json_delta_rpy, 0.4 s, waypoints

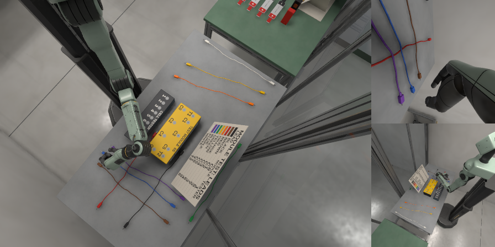R 310 -374 102, -78 -11 -62, 14 -99 -1, 16, tips 19 32 149, 20 81 150, 8 52 90, -13 48 80. Base. Camera 682 -191 1289, -14 17 -98, 76 65 0

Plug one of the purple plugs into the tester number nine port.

{"arm": {"position": {"x": -16.2, "y": 31.0, "z": -65.1}, "rotation": {"roll": -2.9, "pitch": 0.6, "yaw": -15.0}, "thumb": {"thumb_x": 0.2, "thumb_y": 0.2, "thumb_z": -0.2}, "index": {"index_x": 0.1, "index_y": 0.4, "index_z": -0.1}, "middle": {"middle_x": -0.2, "middle_y": 0.2, "middle_z": 0.3}, "ring": {"ring_x": 0.0, "ring_y": 0.0, "ring_z": -0.2}}, "base": {"forward": 0.1, "left": 0.0, "turn_left": 0.0}}
